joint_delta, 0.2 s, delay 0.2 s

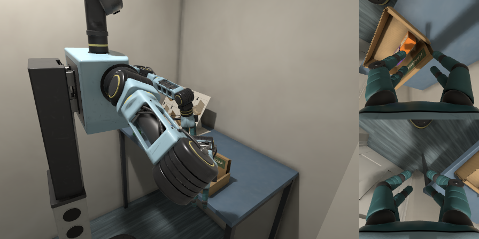R joints -22 77 -16 133 49 -73 4, 289 -318 895, 5 -5 -100, 70 71 0, 28, tips 19 -22 131, 19 22 131, -19 22 131, -19 -22 131. L joints 73 16 -93 97 59 -82 -47, 452 -17 968, 24 -2 -97, 63 76 14, 50, tips 19 33 131, 19 -33 131, -19 -33 131, -19 33 131. Torso joints 811. Base. Camera -121 -760 1457, 51 76 -39, 84 -54 6

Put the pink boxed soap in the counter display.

R499500500499499501500499t500500501i500500500m500500501r500500500 L443734607550638457730501t500500500i500500500m500499500r500500500 B500500500
